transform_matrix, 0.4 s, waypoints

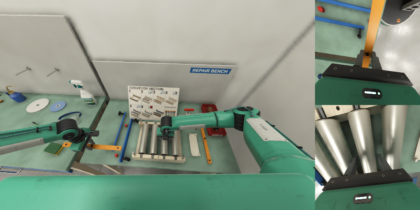R 442 -53 942, 0 0 -100, -7 -100 0, 62. L 354 386 1053, 1 -1 -100, -100 7 -1, 24. Base. Camera 133 2 1674, 65 -1 -76, -1 -100 0
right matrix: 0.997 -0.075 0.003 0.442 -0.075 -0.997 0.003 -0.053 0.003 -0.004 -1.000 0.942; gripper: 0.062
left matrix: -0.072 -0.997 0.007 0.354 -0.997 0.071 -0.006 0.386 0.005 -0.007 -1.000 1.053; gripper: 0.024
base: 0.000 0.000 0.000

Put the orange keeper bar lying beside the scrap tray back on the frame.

right matrix: 0.997 -0.075 0.002 0.444 -0.075 -0.997 0.004 -0.077 0.002 -0.004 -1.000 0.990; gripper: 0.060
left matrix: -0.071 -0.997 0.007 0.354 -0.997 0.071 -0.006 0.386 0.005 -0.008 -1.000 1.054; gripper: 0.000
